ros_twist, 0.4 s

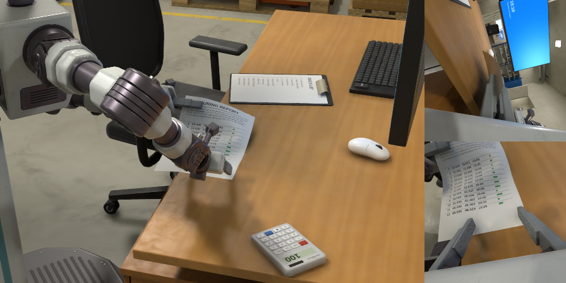R 388 -317 16, 54 55 -64, 71 -70 0, 90. L 497 -94 63, 70 -71 0, -36 -36 86, 2. Camera -317 -1574 913, 43 76 -50, 87 -49 0

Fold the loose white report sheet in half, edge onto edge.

right_twist: {linear: {x: 0.011, y: -0.011, z: 0.000}, angular: {x: 0.00, y: 0.00, z: 0.00}}
right_gripper: {position: 0.090}
left_twist: {linear: {x: -0.024, y: -0.045, z: 0.067}, angular: {x: 0.50, y: -0.49, z: 0.00}}
left_gripper: {position: 0.000}
